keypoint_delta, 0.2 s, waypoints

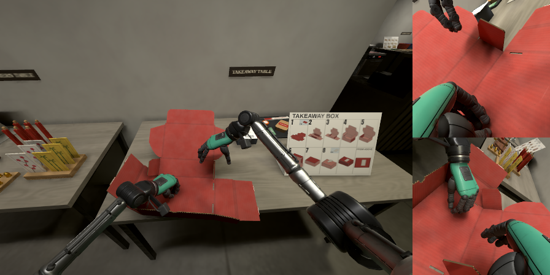R 38 449 404, 0 100 -3, -100 0 10, 96, tips 15 -10 124, 21 104 125, 4 104 125, -13 104 122, -28 103 103. L -134 567 328, 7 99 12, -50 14 -85, 5, tips 15 -37 125, 21 -57 125, 4 -57 125, -13 -58 122, -27 -59 109. Base. Head -5 35. Camera 1367, 0 63 78, 100 -1 0

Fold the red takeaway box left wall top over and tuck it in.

R496515528475494466527498462t500517500i500488501m500485500r500483500l500488505 L500514500497500494502499503t501506501i500500500m500500500r500500500l500500500 B500500500 E501500
